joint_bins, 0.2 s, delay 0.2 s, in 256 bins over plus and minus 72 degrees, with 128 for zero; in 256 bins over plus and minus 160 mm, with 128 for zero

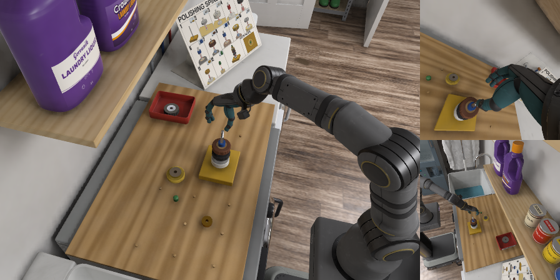R joints -19 16 -60 96 40 45 -30, 495 -217 228, 6 13 -99, 91 -42 0, 42, tips 13 12 104, 20 67 105, 6 67 105. Torso joints 539. Base. Camera 391 407 902, 13 -63 -76, -97 -23 3

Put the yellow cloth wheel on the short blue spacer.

126 152 125 114 128 133 157 134 128 128 128 128 128 128 128 128 128 128 128 128 128
